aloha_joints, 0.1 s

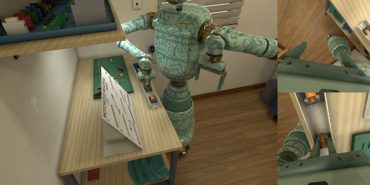R joints 97 11 -118 112 100 -76 63, 341 -19 30, -1 0 -100, 88 -47 -1, 23. L joints 107 91 -84 133 147 -128 89, 310 385 247, 0 1 -100, 0 -100 -1, 110. Torso joints 343. Base. Camera 998 686 735, -50 -61 -61, -74 67 -6
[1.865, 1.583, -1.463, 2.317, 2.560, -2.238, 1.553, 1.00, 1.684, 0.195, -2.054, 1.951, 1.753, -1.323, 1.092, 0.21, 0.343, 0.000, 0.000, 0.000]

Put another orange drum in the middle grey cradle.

[1.866, 1.583, -1.463, 2.316, 2.561, -2.238, 1.554, 1.00, 1.683, 0.195, -2.054, 1.949, 1.753, -1.323, 1.090, 0.34, 0.343, 0.000, 0.000, 0.000]
